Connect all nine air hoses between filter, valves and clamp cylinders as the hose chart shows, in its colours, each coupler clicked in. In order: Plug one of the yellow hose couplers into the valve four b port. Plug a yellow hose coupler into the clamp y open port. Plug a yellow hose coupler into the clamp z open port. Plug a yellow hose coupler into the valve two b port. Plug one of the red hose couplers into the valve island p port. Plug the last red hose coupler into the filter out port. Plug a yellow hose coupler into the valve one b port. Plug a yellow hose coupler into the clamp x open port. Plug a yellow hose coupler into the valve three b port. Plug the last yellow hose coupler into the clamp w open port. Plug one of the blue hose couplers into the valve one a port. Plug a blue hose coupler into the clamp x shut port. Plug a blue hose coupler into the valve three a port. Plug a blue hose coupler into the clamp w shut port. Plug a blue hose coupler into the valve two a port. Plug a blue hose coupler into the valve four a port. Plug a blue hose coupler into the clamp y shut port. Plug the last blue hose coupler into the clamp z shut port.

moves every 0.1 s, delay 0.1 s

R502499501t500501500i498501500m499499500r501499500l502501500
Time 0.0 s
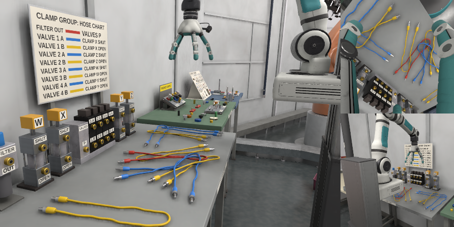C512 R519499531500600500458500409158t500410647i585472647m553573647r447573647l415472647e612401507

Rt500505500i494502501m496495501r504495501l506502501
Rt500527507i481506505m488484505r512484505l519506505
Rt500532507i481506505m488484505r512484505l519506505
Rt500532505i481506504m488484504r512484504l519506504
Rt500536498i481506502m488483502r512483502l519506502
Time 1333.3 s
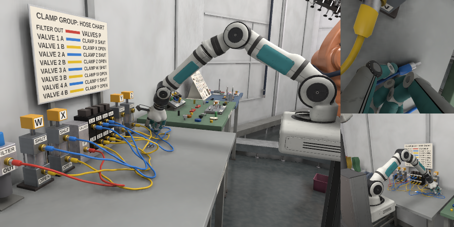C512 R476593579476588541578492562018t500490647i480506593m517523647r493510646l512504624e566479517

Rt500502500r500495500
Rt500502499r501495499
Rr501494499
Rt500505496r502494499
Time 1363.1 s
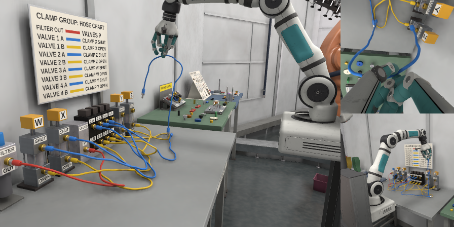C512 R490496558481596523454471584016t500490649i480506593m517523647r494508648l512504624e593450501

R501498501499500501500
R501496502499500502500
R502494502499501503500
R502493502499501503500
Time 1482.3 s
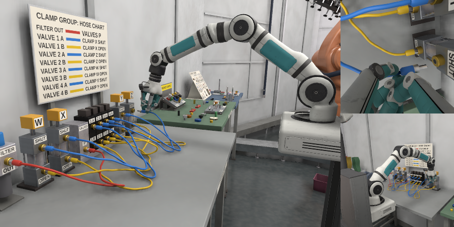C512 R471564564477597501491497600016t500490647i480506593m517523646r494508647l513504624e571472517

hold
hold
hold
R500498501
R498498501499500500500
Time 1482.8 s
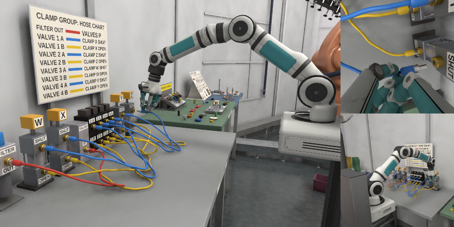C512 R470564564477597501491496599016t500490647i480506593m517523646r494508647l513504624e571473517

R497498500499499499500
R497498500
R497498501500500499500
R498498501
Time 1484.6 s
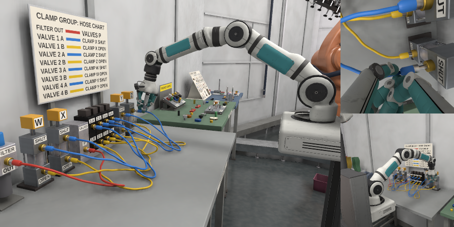C512 R466564564479598500490498599016t500490647i480506593m517523646r494508647l513504624e567477518

Rt500503498m501499501
R501499500m500499500
hold
Rt500504498
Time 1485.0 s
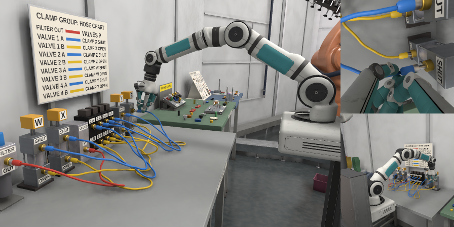C512 R466563565479598500490498599016t500490647i480506593m517524647r494508647l513504624e567477518

Rm501498500
hold
R501499501500502501500m501498499
R501499501501503503500m501497499
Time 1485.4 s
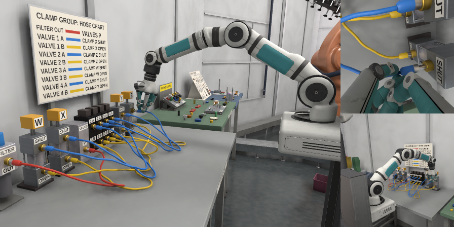C512 R466564565478598500491497600016t500490647i480506593m517523647r494508647l513504624e567477518

R501498501501503504500
R500498501502504505500m500498499
R500499501502504505500m499499500
R501499500502503504500m499501500
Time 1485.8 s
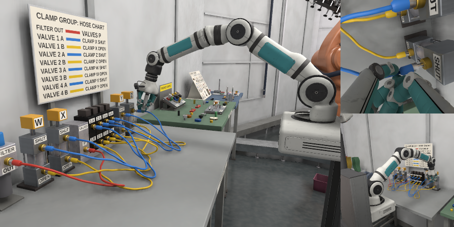C512 R465564565473596504497495600015t500490647i480506593m518521646r494508647l513504624e570474517

R501499501501503503500m499502501
R500499501501503503500
hold
hold
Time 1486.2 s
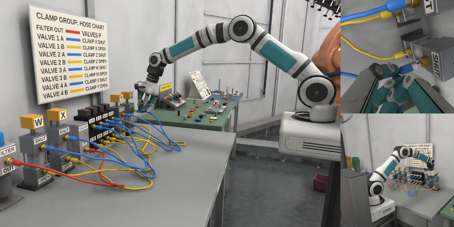C512 R465564565469595507501493600016t500490647i480506593m516523647r494508647l513504624e571472516

hold
R500499501
R499499501
R498499502
hold
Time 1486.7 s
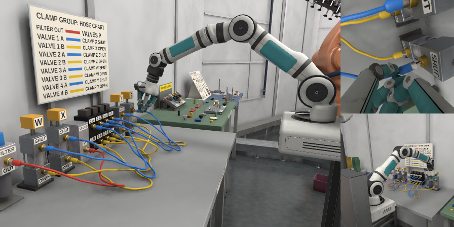C512 R465564565469595507501493600016t500490647i480506593m516523647r493507647l513504624e570472516

hold
hold
R499498502
R498498502
R497498502
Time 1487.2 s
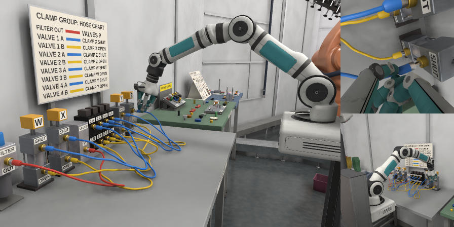C512 R464563566469595507501493600016t500491647i480506593m516523647r492507647l513504624e570473516

Rt500503498
R500499501t500503498r503498499
Rr504499499
Rt500504498r505499499
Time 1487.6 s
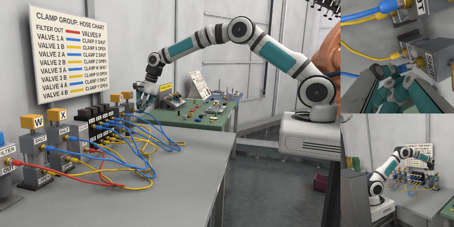C512 R463563566469595507501493600013t500492646i480506593m516523647r494506647l513504624e570474516

Rr506498498
Rr506498497
R502500500501500502500
R504500499501500504500
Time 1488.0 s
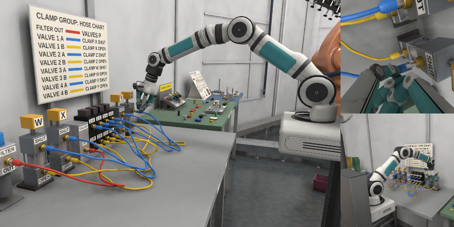C512 R464563566468594508501492600013t500493646i480506593m516523647r496507647l513504624e570473516

R506500499502500505500
R506500499502500506500t500500499r499497499
R506500499502500506500t500500499
R506499499501500505500t500501499
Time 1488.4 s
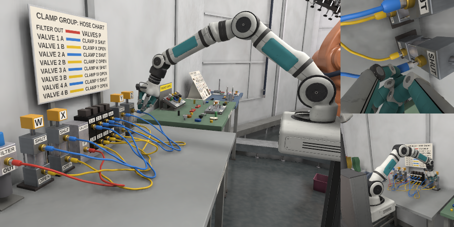C512 R465564566460591510502490599012t500493645i480506593m516523647r497506646l513504624e574468515

Rt500503498r500499499
hold
hold
Rt500496501m502502500r498501500
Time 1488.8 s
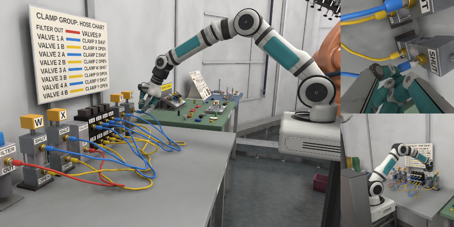C512 R466563565458590510502490599012t500494644i480506593m516523647r496507646l513504624e575467514

Rr498501500
Rt500496501r498501500
Rt500496501m502502500r498502500
Rt500496501m501502500
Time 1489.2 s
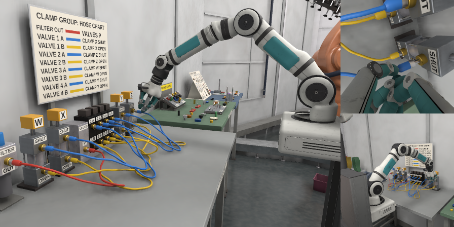C512 R466563565458590510502490599018t500489645i480506593m518525647r494508646l513504624e575467514

Rt500496501r498502500
Rt500496501
Rt500496501r499502500
Rt500496501r499502500
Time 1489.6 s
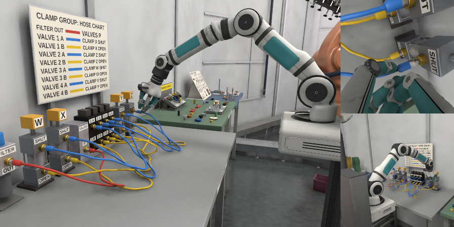C512 R466563565458590510502490599024t500484647i480506593m519526647r493510645l513504624e575467514

Rt500496501r499502500
Rt500496501r498502500
Rt500497500
Rt500499499r496505501
R501500500
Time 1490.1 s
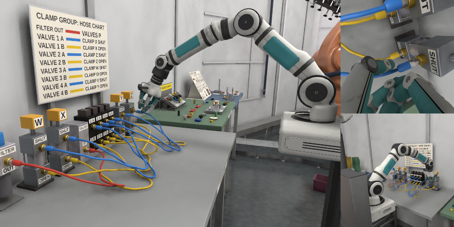C512 R466563565458590510502490599029t500479648i480506593m519526647r491512645l513504624e575467514

R501502500
R501503500
R501503500
R501502500
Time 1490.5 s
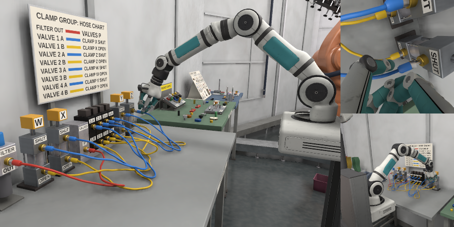C512 R466565565458590510502490599033t500480647i480506593m519526647r488516646l513504624e575467514

R500502500
R501502500
R501502500
hold
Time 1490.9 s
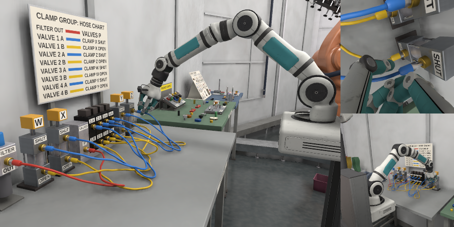C512 R465566565458590510502490599033t500480647i480506593m519526647r488516646l513504624e574468515

hold
hold
Rt500512500r505493500
hold
Rr505493500
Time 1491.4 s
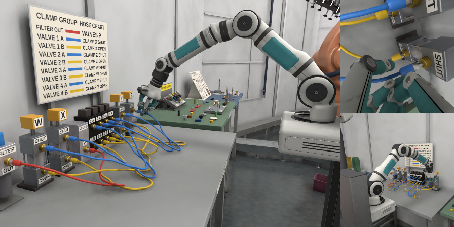C512 R465566565458590510502490599027t500485647i480506593m519526647r490514647l513504624e574468515

Rr505493499
Rr504494499
hold
Rr503497498
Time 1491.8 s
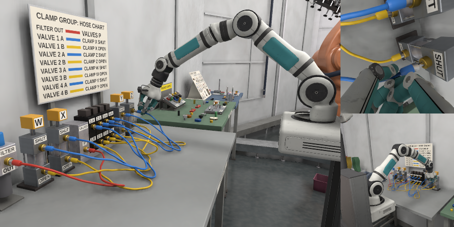C512 R465566565458590510502490599019t500489648i480506593m519526647r493507647l513504624e574468515

hold
hold
Rt500504498
R501498500500501499500t500505497
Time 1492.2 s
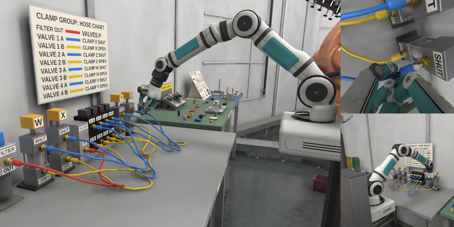C512 R465566565458590510502490599019t500489648i480506593m519526647r494506647l513504624e574468515

R501497501500501498500
R501496501500500498500
R501496501499500498500
R501497502
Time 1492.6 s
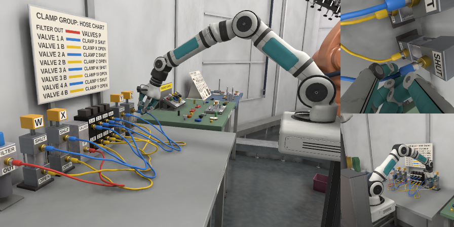C512 R465566565461591510503490599019t500489648i480506593m519526647r494506646l513504624e573469515

R501498502499501499500
R500498501
R499498501
R499498501
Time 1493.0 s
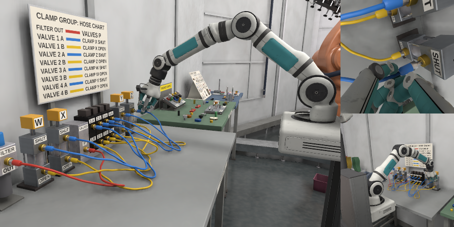C512 R465565566462592510503491600019t500489648i480506593m519526647r494506646l513504624e573469515

hold
hold
R499499501
R498499502
R498498502
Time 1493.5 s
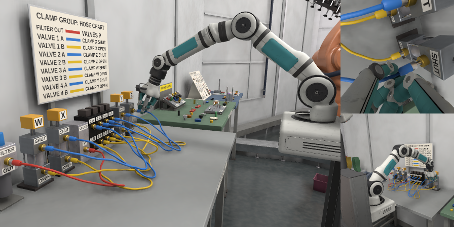C512 R465565566462592510503491600019t500489648i480506593m519526647r494506646l513504624e572470515

R498498502
R498498502
R498498502
R498498501501500500500
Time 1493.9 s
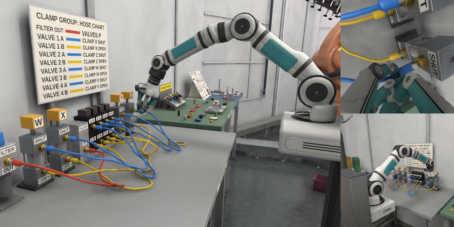C512 R464565566462592509503491600019t500489648i480506593m519526647r494506646l513504624e572471516

Rt500508495
Rt500511493
Rt500513492
Rt500515490r503497498
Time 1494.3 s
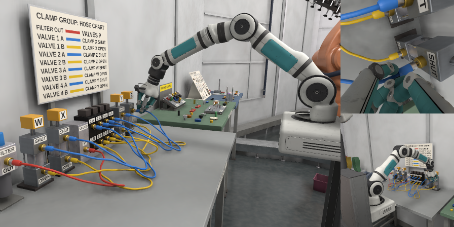C512 R464565566463592510503490599018t500491646i480506593m519526647r494507647l513504624e572471516

Rt500516489r505494497
Rt500516489r506491495
Rt500515489r507489494
Rt500512492r508487492
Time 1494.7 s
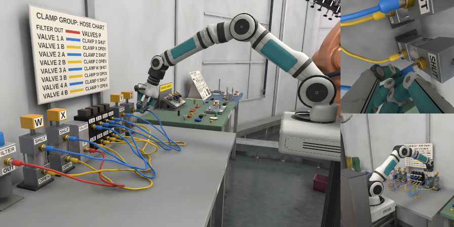C512 R464565566463592510503491600014t500496643i480506593m519526647r495507647l513504624e571471515

R499496503t500508494r508486491
R498497502t500505495r509486489
R496497502
R496497501
R496496501500500501500
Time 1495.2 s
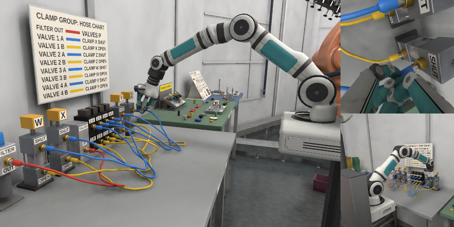C512 R463566566463592510503491600014t500494643i480506593m519526647r495504646l513504624e571472516

hold
Rt500508495r502501499
Rt500510493r504502499
Rt500512492r505502498
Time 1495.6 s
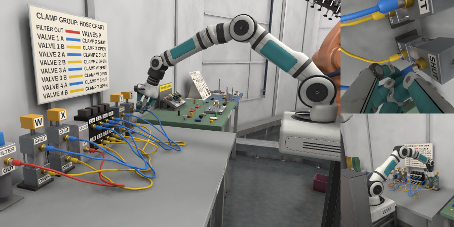C512 R463566566463593510503491600015t500495642i480506593m519526647r494506646l513504624e571472516

Rt500512491r508500497
Rt500513490r510498496
Rr511496495
hold
hold
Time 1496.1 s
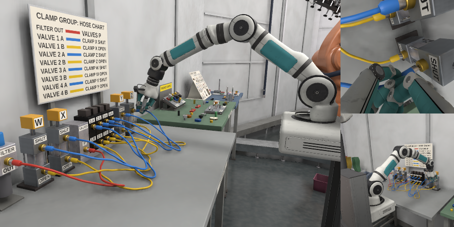C512 R463566565464593509503491600013t500497641i480506593m519527647r496508646l513504623e571472516

R498495503
R500495502
R501495502
R502496502
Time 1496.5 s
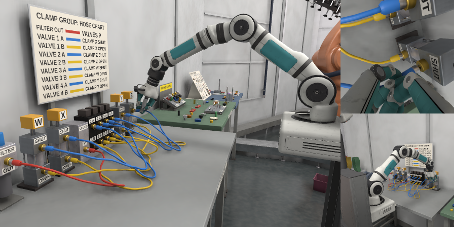C512 R463566565463593510503491600013t500498641i480506593m519527647r496508646l513504623e571471515

hold
Rt500502498r500495499
Rt500501497r499493498
Rt500500498r500491497
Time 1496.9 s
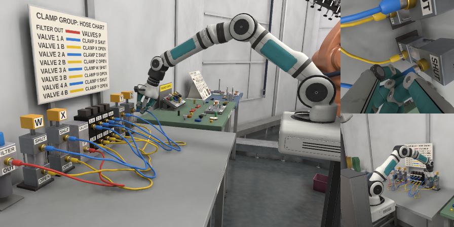C512 R463566565463592510503491600014t500496641i480506593m519527647r495506647l513504623e571471515

Rt500501497r502490495
Rt500486503r493505501
Rt500486503r495507501
Rt500486502r497508501
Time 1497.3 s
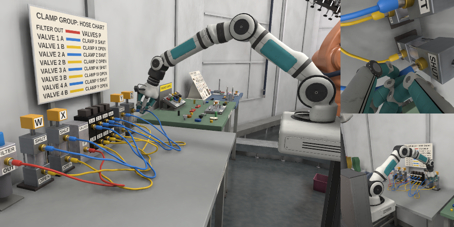C512 R463565566462592510503491599024t500485644i480506593m519527647r490507647l513504624e572471515

Rt500499498r498509501
Rt500505497r498506500
Rt500507498r499504500
Rt500503501
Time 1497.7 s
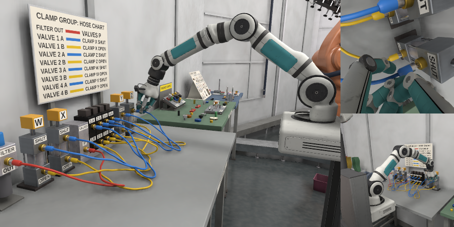C512 R463565566463592510503491599028t500485642i480506593m519527647r489514647l513504624e572471515

Rt500496505
hold
Rt500497503
hold
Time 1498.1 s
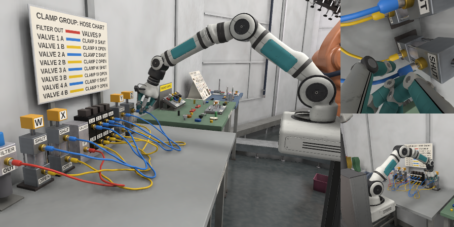C512 R463565566463592510503491599030t500482647i480506593m519527647r489515647l513504624e572471515

hold
R502498500
hold
R502497500
R503497500
hold
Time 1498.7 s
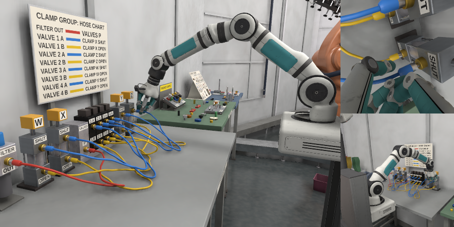C512 R464565566463592510503491599030t500482647i480506593m519527647r489515647l513504624e572470515

hold
hold
Rt500510500r505493500
R501499500
Rr505493499
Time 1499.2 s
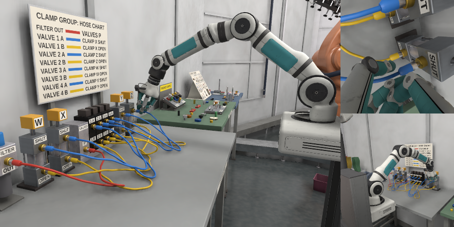C512 R464565566463592510503491599025t500487647i480506593m519527647r491513648l513504624e572470515

Rr504494498
hold
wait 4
R500499501
R499498501
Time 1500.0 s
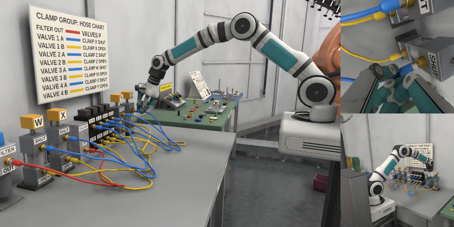C512 R464565566463592510503491600020t500490648i480506593m519527647r494509648l513504624e572470515

R498498501
R497498501
R497498502
Rt500505498
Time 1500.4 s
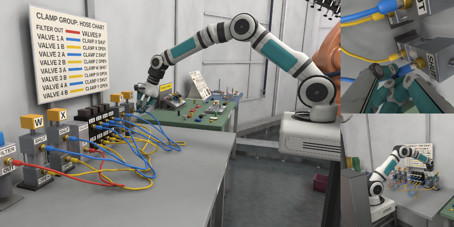C512 R463564566463592510503491600020t500489648i480506593m519527647r492507648l513504624e571471515

R498499501t500508496r509496496
Rt500511494r513494494
Rt500513491r516492491
Rr519493490
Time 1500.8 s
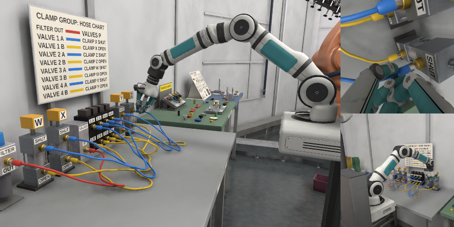C512 R463565566463592510503491600020t500489648i480506593m519527647r492506647l513504624e571471516

Rt500514491r520493489
R498498502t500516490r520493489
R497497502
R496497502
R496498503
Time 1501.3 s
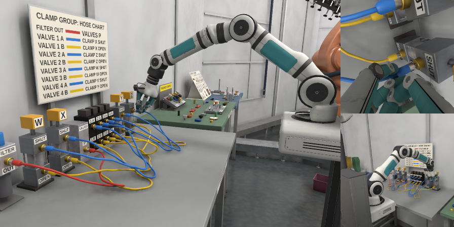C512 R463564566463592510503491600020t500489648i480506593m519527647r492506647l513504624e571472516

R495498503
R495497503
Rt500509494r508498497
Rt500512492r511497496
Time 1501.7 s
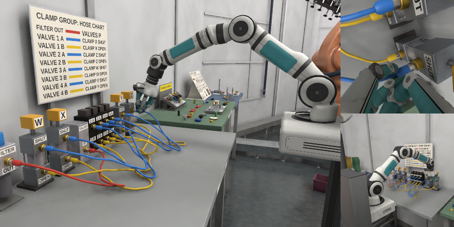C512 R462564566464593510503491600020t500489648i480506593m519527647r492506647l513504624e570473516

Rt500514491r515496494
R497497502t500517489r518496493
Rt500520487r519496492
Rt500522486r519495491
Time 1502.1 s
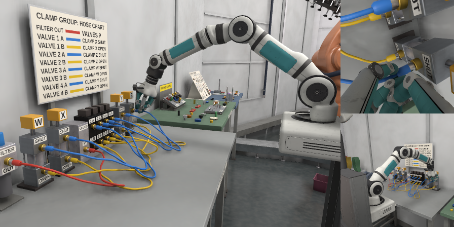C512 R462564567463593510503491600019t500490647i480506593m519527647r493507647l513504624e570473516

hold
hold
R499497501
R501497501
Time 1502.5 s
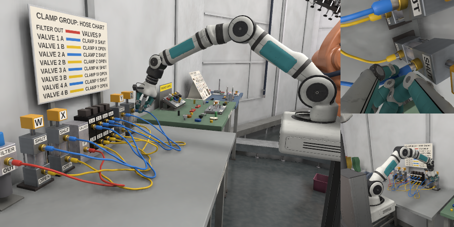C512 R462564566463593510503491600018t500492647i480506593m519527647r494509648l513504624e570473516

R502498501
R503498500
R505498500
R506498500t500500499r502493497
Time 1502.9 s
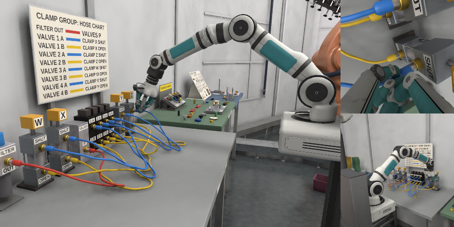C512 R462564566463592510503491600018t500493646i480506593m519527647r495511648l513504624e571471515

R507498499t500501497r503488494
R508499499t500499498r505483491
Rt500503497r503481489
Rt500504498r502480489
